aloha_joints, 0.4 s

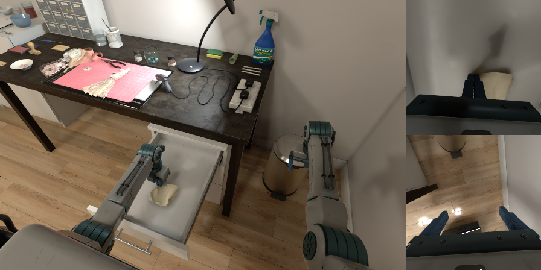R joints 42 -9 52 -16 -96 13, 713 -168 670, -1 -16 -99, -14 -98 16, 110. L joints 16 17 66 18 -83 -6, 549 399 511, 0 -4 -100, 1 -100 4, 2. Torso joints 660. Head 21 46. Camera 130 30 1371, 65 25 -72, 36 -93 0
[0.273, 0.292, 1.150, 0.321, -1.441, -0.113, 0.02, 0.727, -0.162, 0.912, -0.279, -1.667, 0.226, 1.00, 0.660, 0.367, 0.804]

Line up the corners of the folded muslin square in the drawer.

[0.298, 0.272, 1.148, 0.299, -1.463, -0.216, 0.01, 0.727, -0.162, 0.912, -0.279, -1.667, 0.226, 1.00, 0.660, 0.367, 0.804]
